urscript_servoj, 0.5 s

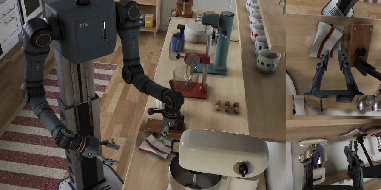R joints -13 11 100 70 -62 -67, 447 -93 1005, 41 78 -48, -82 54 18, 70. L joints 12 -6 90 -5 -114 48, 434 177 983, -21 -2 -98, -72 68 14, 27. Torso joints 934. Camera 1395 -634 2078, -67 48 -57, 57 82 1
servoj([-0.2319, 0.1958, 1.7449, 1.2222, -1.0905, -1.1612]) # right
rq_move(88) # right
servoj([0.2013, -0.1080, 1.5697, -0.0878, -1.9811, 0.8320]) # left
rq_move(191) # left
set_torso([0.934])

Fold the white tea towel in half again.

servoj([0.1940, -0.1058, 1.5817, -0.0909, -1.9831, 1.1239]) # left
rq_move(155) # left
